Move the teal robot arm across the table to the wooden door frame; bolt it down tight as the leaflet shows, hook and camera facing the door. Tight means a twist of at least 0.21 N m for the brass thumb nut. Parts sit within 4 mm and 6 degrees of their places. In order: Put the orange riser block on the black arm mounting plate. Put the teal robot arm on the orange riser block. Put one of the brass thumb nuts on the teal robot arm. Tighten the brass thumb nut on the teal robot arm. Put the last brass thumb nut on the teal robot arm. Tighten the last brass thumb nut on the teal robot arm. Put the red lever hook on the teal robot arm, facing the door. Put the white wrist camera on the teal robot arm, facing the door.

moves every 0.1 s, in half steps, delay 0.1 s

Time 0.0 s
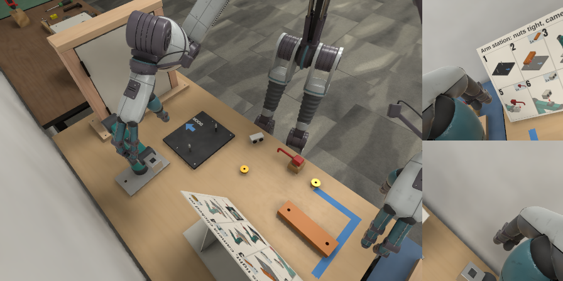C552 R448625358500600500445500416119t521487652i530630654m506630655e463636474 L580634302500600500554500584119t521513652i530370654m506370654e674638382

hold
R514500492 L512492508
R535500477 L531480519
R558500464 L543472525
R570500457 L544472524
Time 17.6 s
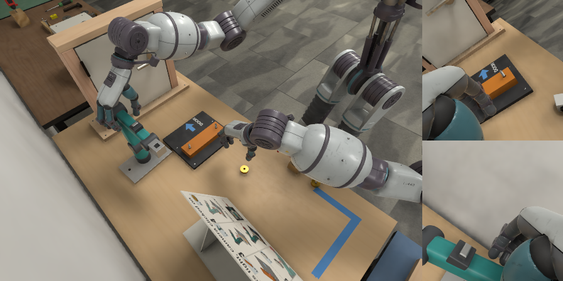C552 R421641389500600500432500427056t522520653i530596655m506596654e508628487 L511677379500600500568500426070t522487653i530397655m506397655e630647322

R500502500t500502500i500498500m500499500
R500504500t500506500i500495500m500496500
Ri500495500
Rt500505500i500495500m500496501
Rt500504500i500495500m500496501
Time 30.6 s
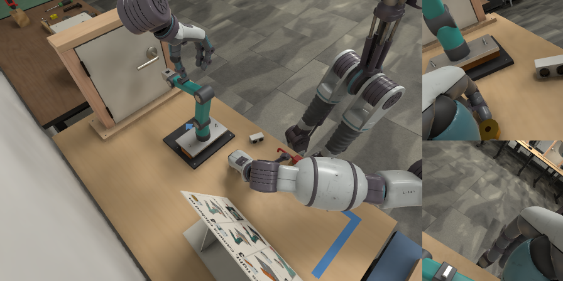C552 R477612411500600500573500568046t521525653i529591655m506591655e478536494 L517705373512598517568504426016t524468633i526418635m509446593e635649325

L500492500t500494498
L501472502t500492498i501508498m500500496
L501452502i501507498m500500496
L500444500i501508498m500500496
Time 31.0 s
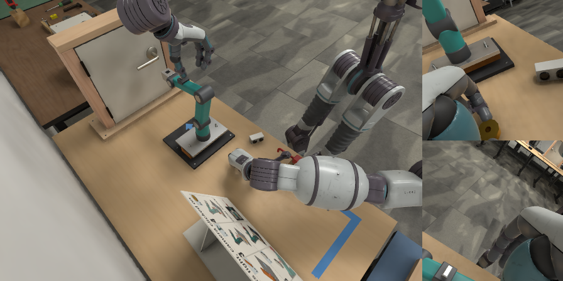C552 R477612411500600500573500568046t521525653i529591655m506591655e478536494 L517701373512598517568504426013t525467633i526420635m509446588e636649324

L500452500m500500496
L501474502
L500490503m500500496
hold
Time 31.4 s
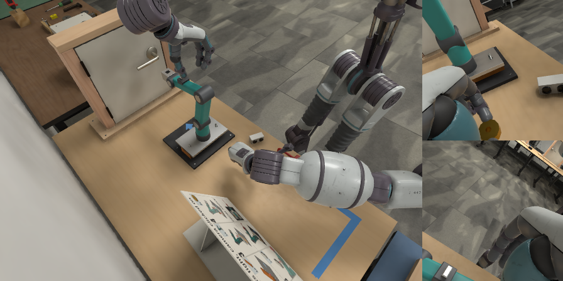C552 R477612411500600500573500568046t521525653i529591655m506591655e478536494 L517694374512598517568504426013t525466633i526420636m509446583e635647322

Lm500499497
L494500499
L465496495
L431490491m500499498e432506514
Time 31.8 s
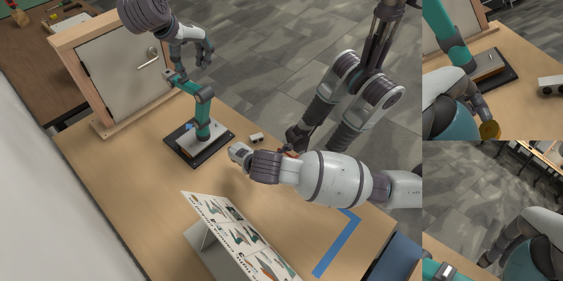C552 R477612411500600500573500568046t521525653i529591655m506591655e478536494 L516693374512598517568504426013t525466634i526420636m509445580e635647322

R497500500 L401482492e405504519
L391480498
L387476508
L389478524
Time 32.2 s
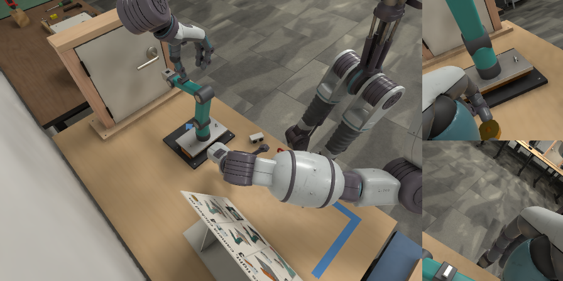C552 R477612411500600500573500568046t521525653i529591655m506591655e478536494 L496690372513598518567504426014t525466634i526420636m509445578e618648325

L396478547
L403476562
L416476577
L428482586
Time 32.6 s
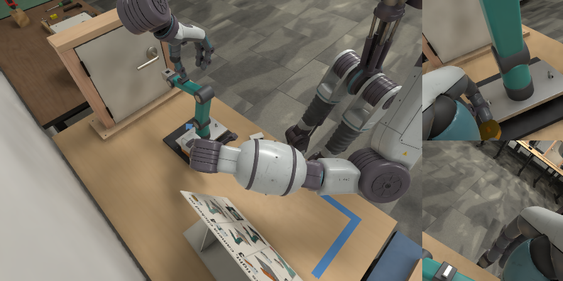C552 R477612411500600500573500568046t521525653i529591655m506591655e478536494 L476686382513598518567504426014t525466634i526420636m509445578e596646333

L446496576
L462508558
L481510531
hold
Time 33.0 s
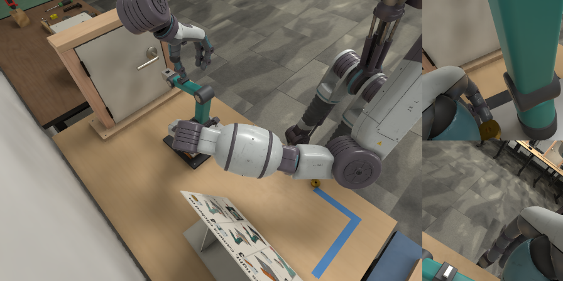C552 R477612411500600500573500568046t521525653i529591655m506591655e478536494 L466685395513598517567504426014t525466633i526420636m509445578e583644342

hold
hold
L502510499
L502518499
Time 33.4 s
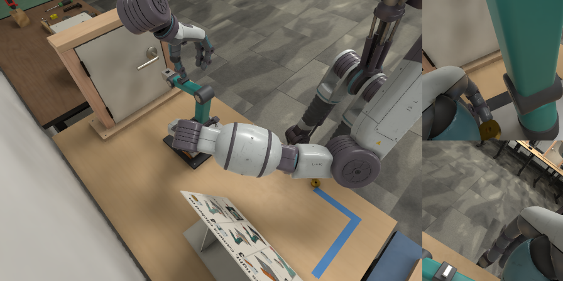C552 R477612411500600500573500568046t521525653i529591655m506591655e478536494 L465686396512598517568504426014t525466633i526420636m509445578e582645343

L504524499
L502520499
L502522499
L500520500
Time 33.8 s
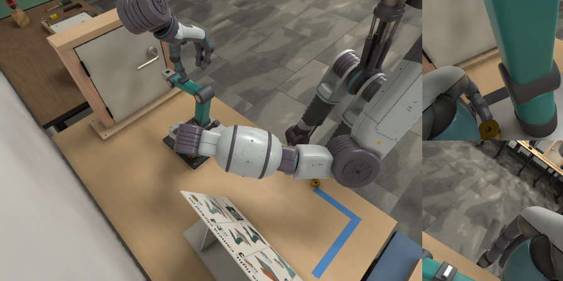C552 R477612411500600500573500568046t521525653i529591655m506591655e478536494 L465690396512598517568505426013t525466633i526420635m509445578e583646344

L503518500
L502508499
hold
hold
Lt500496498i501506497
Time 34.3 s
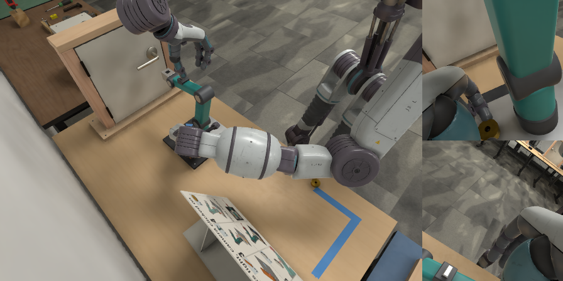C552 R477612411500600500573500568046t521525653i529591655m506591655e478536494 L465692396512598517568505426013t524465633i526420636m509445578e583646344

L502500499t500499499i500502499
Lt500501500i500500501
Li500500501
L502498499t500502500i500500499
L502494499i500500499
L499488496t500504500i500498499
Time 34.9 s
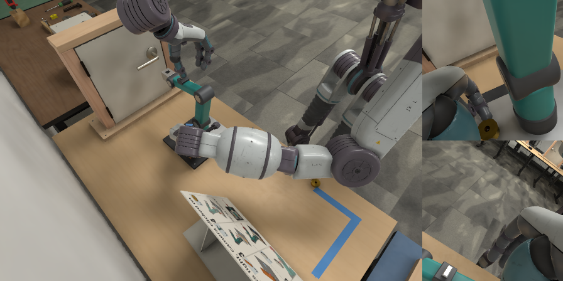C552 R477612411500600500573500568046t521525653i529591655m506592655e478536494 L465692396512598517568504426016t524467633i526418636m509445578e583646344

L499482493t500506501i499493499m500501504
L501480489499500498500t500509502i499489499m500501507
L502482486t498510507i498487504m500500507
L501484482498500497500t497511512i498491509m500500508
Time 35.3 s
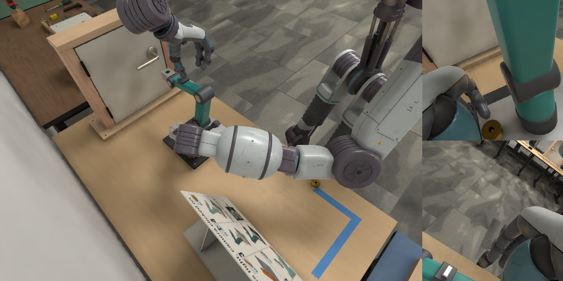C552 R477612411500600500573500568046t521525653i529591655m506591655e478535494 L466688395513598516568504426028t524475634i525409635m509446583e583645343

L501486479498500497500t498510515i498495513m500500507
L503492478498500497500t499508512i498492514m500500506
L503498478498500497500t502505507
L500500484t502502503i500495505
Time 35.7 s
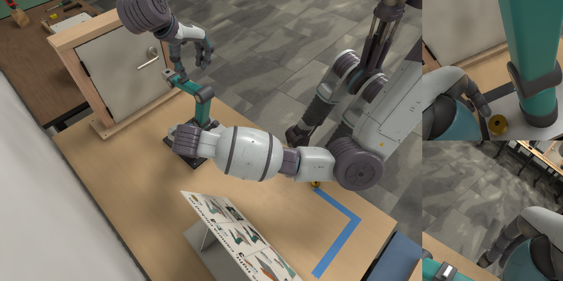C552 R477612411500600500573500568046t521525653i529591655m506591655e478536494 L466686390515598515568501426047t521488651i521396652m509446592e582644340

Lm500500501
L500500500t500501500
hold
Lt498502500
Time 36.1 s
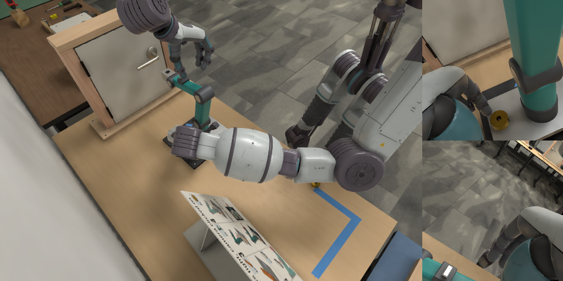C552 R477612411500600500573500568046t521525653i529591655m506591655e478536494 L466686389515598514568500426049t523489653i522393655m509446593e582643339

L506504498
L512508498
L523506507
L532502515
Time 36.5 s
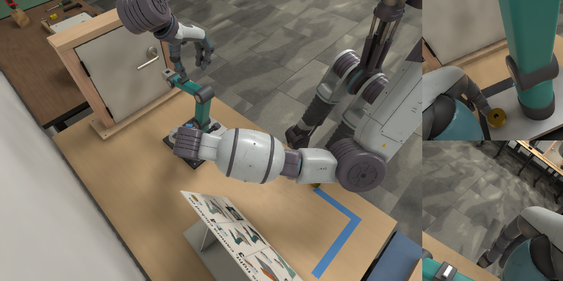C552 R477612411500600500573500568046t521525653i529591655m506591655e478536494 L467687389515598514568500426051t521491653i522393655m509446593e583643339

L538502516i500502500
L540502509i501506500
L536502494i501508500
L531502481i501509500
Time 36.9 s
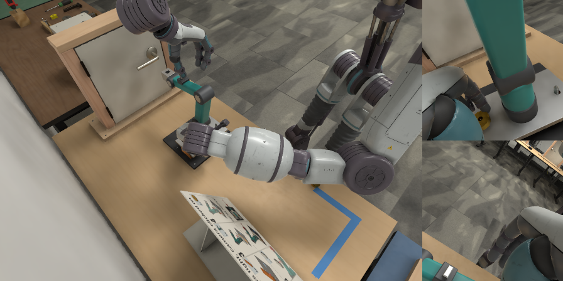C552 R477612411500600500573500568046t521525653i529591655m506591655e478536495 L473687392515598514568501426054t521491653i521388654m509446593e589646338

L519502472i500509500
L508502465i499508500
L496502463i498506500
L484502464
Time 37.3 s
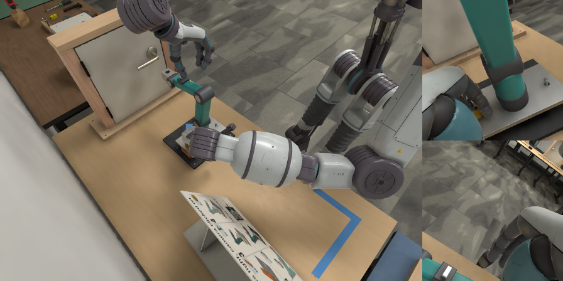C552 R477612411500600500573500568046t521525653i529591655m506591655e478536494 L478687387515598514567501426049t521491653i523398654m509446593e594646335

L474502474i498499500
L466502486i499496500
L465500505i500495500
L469500519i500493500
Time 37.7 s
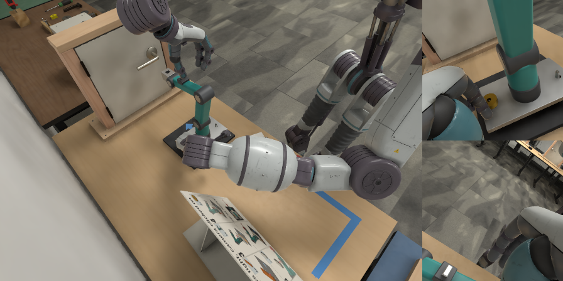C552 R477612411500600500573500568046t521525653i529591655m506591655e478536494 L473687382515598515568500426048t521491653i521400654m509446593e590644334

L481502533i500491500
L492502542i501489500
L506500543i501489500
L520502548i501490500
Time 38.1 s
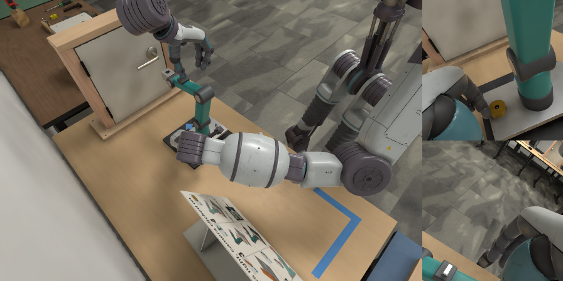C552 R477612411500600500573500568046t521525653i529591655m506591655e478536494 L469687385515598514569500428049t521491653i520398654m509446593e586644337

L531500532i503499501
L533498512i502503501
L533500494i500505500
L529504482i499506500
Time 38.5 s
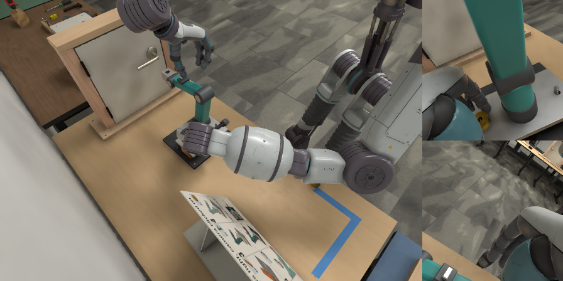C552 R477612412500600500573500568046t521525653i529591655m506592655e478535495 L474687392515598514568500426054t521491653i522388655m509446593e589646338

L517502473i499506500
L509502467i499507500
L497500461i498508500
L486502460
